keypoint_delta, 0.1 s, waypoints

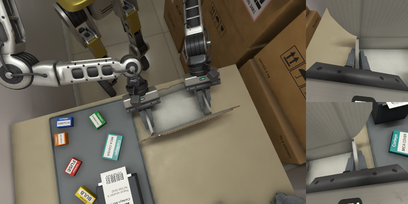R -9 597 91, 26 64 -72, -94 0 -33, 9. L 189 596 160, 26 64 -72, -96 18 -19, 14. Base. Camera 642, 1 96 27, 100 -1 0

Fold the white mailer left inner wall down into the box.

R501499500495501498503501501 L500502500504497501492504502 B500500500
